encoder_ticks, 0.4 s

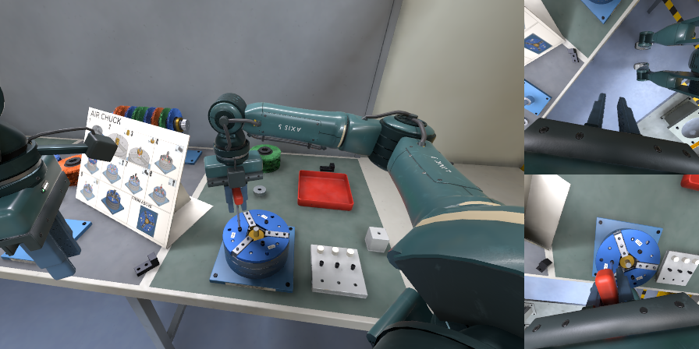R joints 83 53 -78 102 -90 99 72, 455 -252 157, -5 1 -100, -39 -92 1, 17. L joints 123 19 -106 101 -60 81 -31, 399 31 259, 0 0 -100, -96 27 0, 22. Torso joints 421. Base. Head -37 34. Camera 100 -53 517, 66 -50 -57, -60 -80 0
2995,2649,1164,3207,1022,3172,2866,17,3450,2267,838,3196,1366,2968,1698,22,421,0,0,2048,1626,2440

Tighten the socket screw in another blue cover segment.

3007,2635,1144,3214,1005,3181,2251,0,3449,2267,838,3197,1365,2967,1698,22,422,0,0,2048,1626,2440
